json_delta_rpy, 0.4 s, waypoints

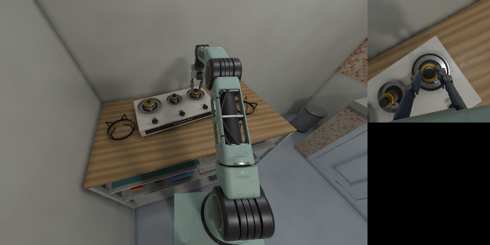R 780 15 1007, 31 0 -95, 2 -100 0, 44. Camera -2 132 1513, 66 -2 -75, -3 -100 0

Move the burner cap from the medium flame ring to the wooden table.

{"arm": {"position": {"x": 0.0, "y": 0.0, "z": -5.0}, "rotation": {"roll": -0.3, "pitch": -0.2, "yaw": -0.3}}}
